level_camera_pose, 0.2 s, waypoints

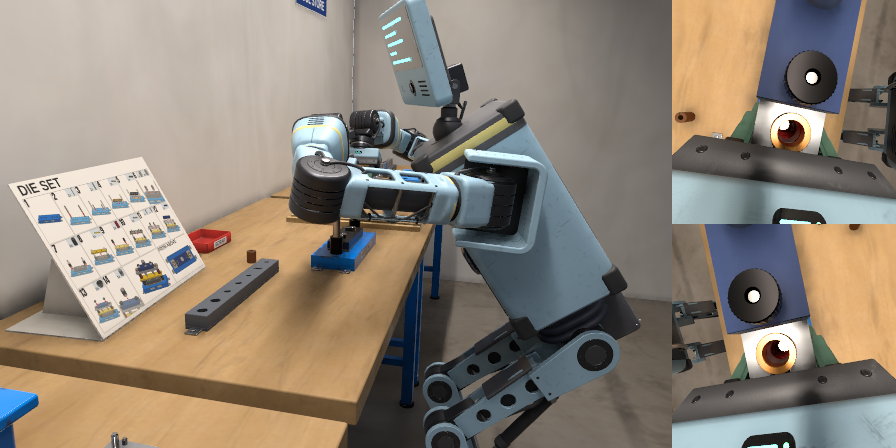R 58 265 1517, -12 88 -46, -96 1 27, 56. L 7 263 1336, 13 88 45, 96 0 -27, 56. Base. Camera 420, 0 23 97, 100 -2 0
R514566629488588454404501527056 L502566584513588545596500473056 B500500500

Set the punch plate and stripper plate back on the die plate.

R515570630487588454404500526046 L501569583512588546596501473046
